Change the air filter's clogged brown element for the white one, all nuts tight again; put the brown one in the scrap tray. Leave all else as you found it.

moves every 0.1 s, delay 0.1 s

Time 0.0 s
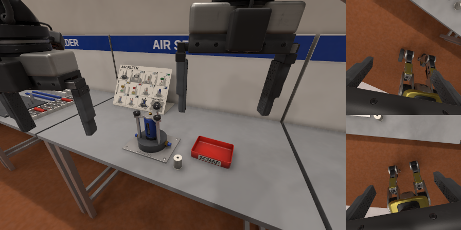C528 R518524300500600500600500490110e581502286 L449536305500600500600500490110e394484258 E505529

hold
E500510
E500534
E500562
E500579
E500574
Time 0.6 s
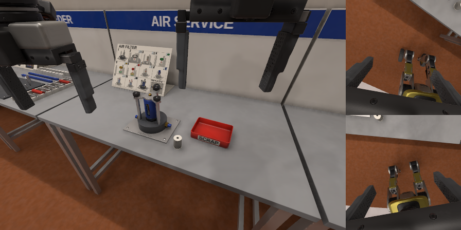C535 R519524301500600500600500492110e581502287 L449536305500600500600500492110e395484257 E505538

E500549
hold
hold
hold
hold
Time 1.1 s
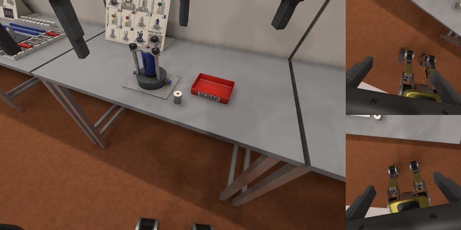C550 R519519305500600500600500492110e582497291 L450531309500600500600500492110e396479261 E505550

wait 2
B500500501
B501500506
B502500515
B504500526
L499500500 B505500537
R499500500 B506500546
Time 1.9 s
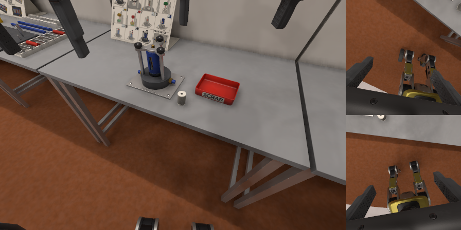C550 R518519305500600500600500493110e581497292 L449531309500600500600500493110e395479260 E505550

R499500500 B507501554
B509501562
L499500500 B510500568
B510500573
R500500500 L500500499 B510501577
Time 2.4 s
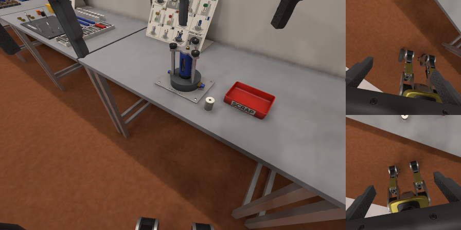C549 R516516309500600500600500492110e577494298 L447528313500600500600500492110e392476262 E505550

B511501579
B511501580
B511501580
B511501578
B510501575
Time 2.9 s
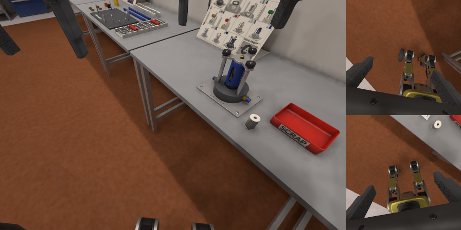C551 R518518302500600500600500490110e578496291 L448530308500600500600500490110e392478258 E505550

B509500570
B509500564
B508500556
B507501548
B505501539
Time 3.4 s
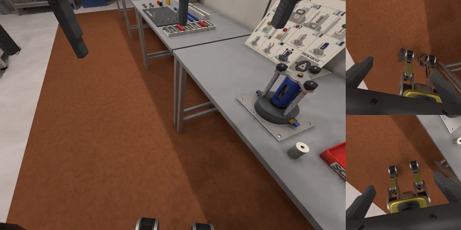C551 R514516305500600500600500493110e577494292 L444528308500600500600500493110e391476259 E505550

L500500500 B504500530
L501500500 B503500520
R502500500 B502500509
L501500501 B506500502
B517500499
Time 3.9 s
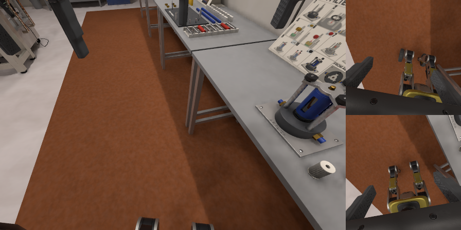C551 R519518303500600500600500491110e582495289 L449530308500600500600500491110e395478260 E505550

B531500499
B545500500
B555500501
B560500500
B561500500
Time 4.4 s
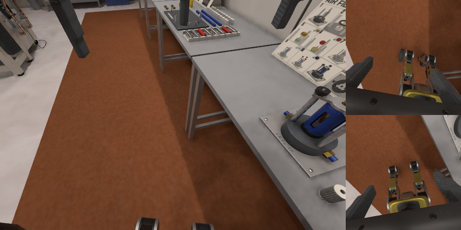C550 R519518308500600500600500492110e582496294 L449531312500600500600500492110e396479264 E505550

B559500500
B553500500
B543500500
B530500500
B516500500
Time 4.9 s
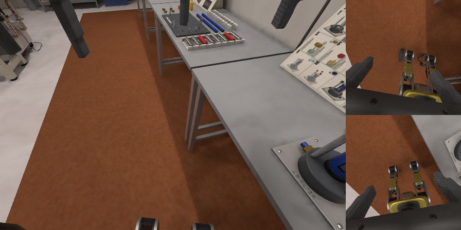C550 R520519306500600500600500490110e583497291 L450531312500600500600500490110e396479264 E505550

B504500498
B500500492
B501500482
B503500472
B505500464
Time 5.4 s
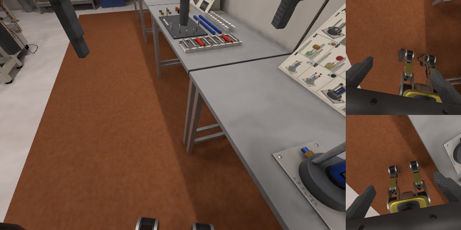C550 R519517304500600500600500491110e582495290 L449529309500600500600500491110e395477261 E505550

R501500499 L501500500 B506500456
B507499448
B507499441
B508500435
B508500429
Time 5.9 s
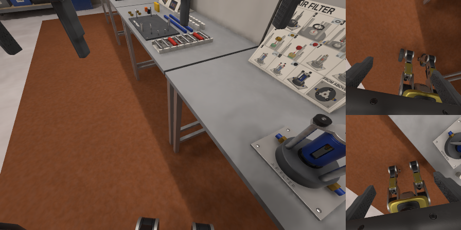C550 R522518304500600500599500489110e585496289 L453531311500600500599500489110e398478264 E505550

R500500500 L500500500 B509499424
B509499421
B509499419
L500500500 B509499418
B510500418
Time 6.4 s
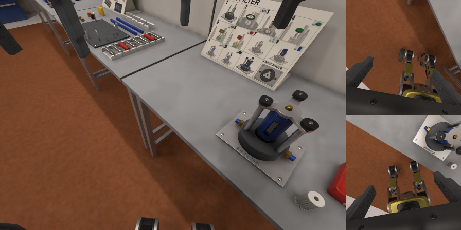C549 R521519306500600500599500489110e583497291 L451532312500600500599500489110e396479266 E505550

B510500419
B509499421
B509499424
B508499428
B508500434
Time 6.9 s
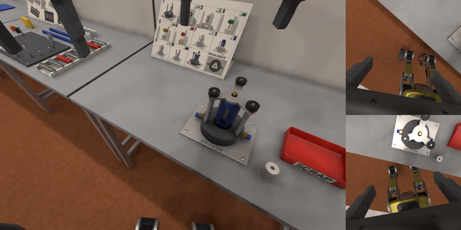C550 R519517303500600500600500491110e583495287 L449529309500600500600500490110e396476265 E505550

B507500440
B506500446
B505500454
B505500462
R499500500 B504500471
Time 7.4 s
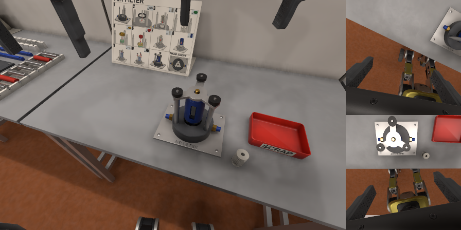C551 R521517303500600500600500491110e584495289 L451529308500600500600500491110e397477261 E505550

L499500500 B502500480
L499500499 B501500490
R499499500
hold
hold
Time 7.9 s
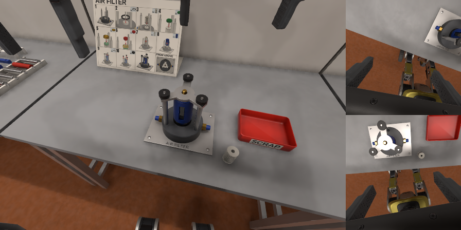C550 R522518305500600500600500492110e584495291 L452530309500600500600500492110e398477261 E505550

hold
R500503501500500500460
R500507504500501500460e503498498
R500511507500502500460e505495495
R501513508500502500476e506495495
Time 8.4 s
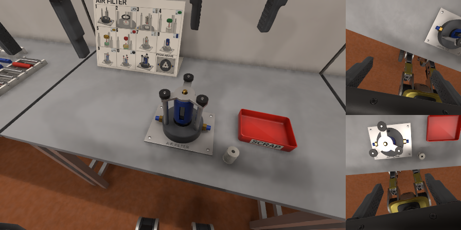C550 R521519306500600500600500491070e585495291 L452530309500600500600500492110e398478261 E505550

R501518510500503500500e506498496
R500523513500503500500e505499496
R500530513500504500500e505502498
R500534513500504500500
R500533511500504500500
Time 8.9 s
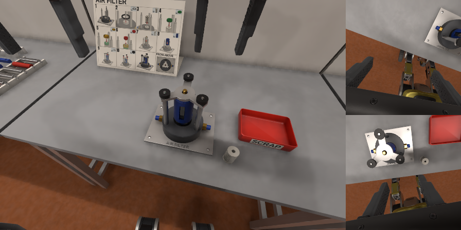C550 R522532312500600500599500485056e587494289 L452529309500600500600500492110e398477261 E505550

R499530508500504501500
R499526505501504501500
R500523503501503500500e503507502
R500517502
R499512500500501500500
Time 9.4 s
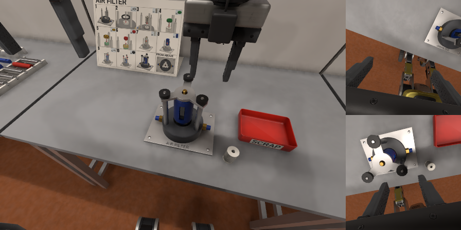C550 R521547316500600500598500478056e589501292 L452530309500600500600500492110e398477261 E505550

R499506500
hold
hold
hold
R500504500500500500488
R500508500
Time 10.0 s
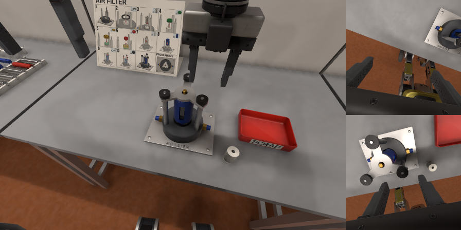C550 R521549316500600500597500478056e589502292 L452530309500600500600500492110e398478261 E505550

R500512500
R499515499
R498518500
R498519500
R499518501
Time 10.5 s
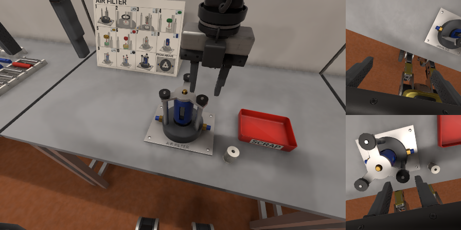C550 R521557316500600500597500478044e589505293 L452530309500600500600500492110e398478261 E505550

R501516501
R501513500
R500510499
hold
hold
